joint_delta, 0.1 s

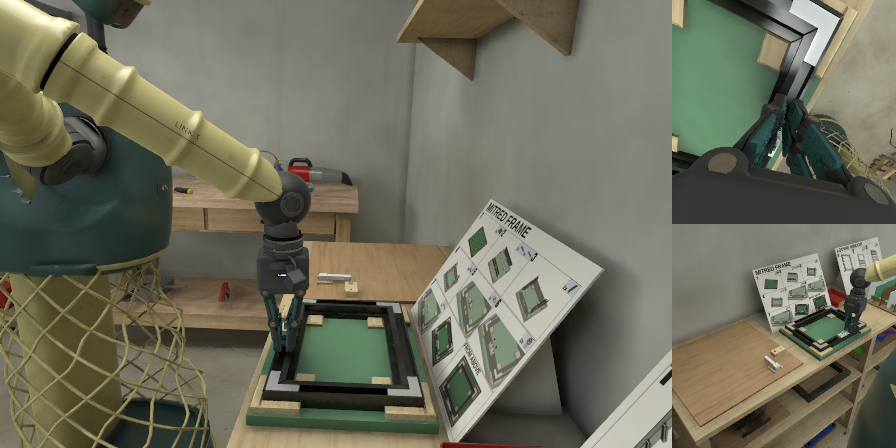R joints 141 55 17 113 -72 -56 -68, 645 -437 930, 0 1 -100, -98 -22 0, 8. Torso joints 654. Camera 814 -1078 1294, -13 96 -25, 99 14 3

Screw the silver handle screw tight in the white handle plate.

R517480469509515519751498 T499
